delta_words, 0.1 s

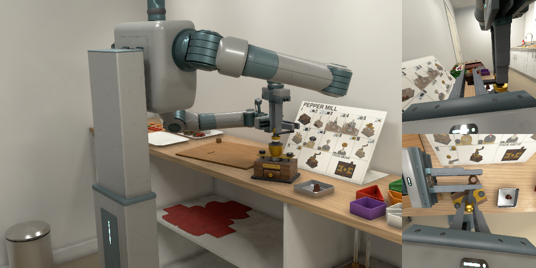R 284 407 1843, 0 100 0, 45 0 -89, 25. L 361 404 1873, 60 0 -80, -80 1 -60, 22. Base. Camera 607, -1 22 98, 100 3 0

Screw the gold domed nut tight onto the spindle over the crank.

R down 1 away 1 cw 38 close 15 L right 0 tipaway 0 close 13
